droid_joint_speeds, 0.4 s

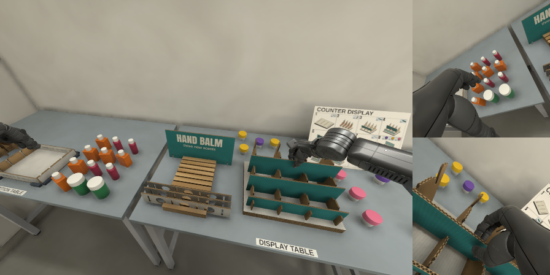R joints 82 73 -92 107 53 -57 57, 493 -385 1014, 3 -1 -100, 98 -19 3, 13, tips 15 33 124, 23 60 125, 6 60 125, -10 41 59, -22 40 54. L joints 68 96 -41 118 90 -78 25, 358 429 1215, 0 0 -100, -100 0 0, 96, tips 15 12 123, 21 -106 124, 4 -106 125, -13 -107 122, -28 -104 102. Torso joints 387. Base. Head -3 39. Camera 76 -5 1491, 78 -5 -62, -6 -100 0

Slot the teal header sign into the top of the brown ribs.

[0.09, 0.01, 0.08, 0.02, 0.12, -0.13, -0.09, 0.86, 0.000, 0.000, 0.000, 0.000, 0.006, 0.000, 0.000, 0.002, 0.000, 0.000, -0.001, 0.008, 0.000, 0.000, 0.003, 0.00, 0.00, 0.00, 0.00, 0.00, 0.00, 0.00, 0.00, 0.000, 0.000, 0.000, 0.000, 0.000, 0.000, 0.000, 0.000, 0.000, 0.000, 0.000, 0.000, 0.000, 0.000, 0.000, 0.000, 0.000, 0.000, 0.000, 0.00, 0.00]
